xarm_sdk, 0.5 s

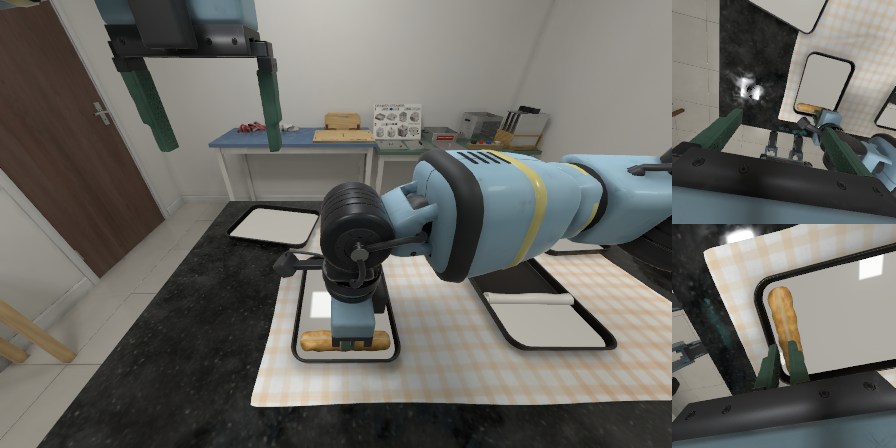R 401 -17 51, 0 0 -100, 100 1 0, 13. L 473 129 326, 0 0 -100, 0 -100 0, 110. Base. Head 0 35. Camera 215 0 391, 82 0 -57, 0 -100 0
right.set_servo_cartesian([400.5, -17.4, 50.9, -179.7, -0.3, 90.4])
right.set_gripper_position(102)
left.set_servo_cartesian([473.1, 129.2, 325.8, 180.0, 0.1, 0.2])
left.set_gripper_position(850)
base.move(0.0, 0.0, 0.0)
head.move(0.1, 35.1)

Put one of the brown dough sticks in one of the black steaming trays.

right.set_servo_cartesian([399.5, -16.1, 45.5, -179.7, -0.2, 90.4])
right.set_gripper_position(74)
left.set_servo_cartesian([473.0, 129.2, 325.8, 180.0, 0.1, 0.2])
base.move(0.0, -0.2, 0.0)
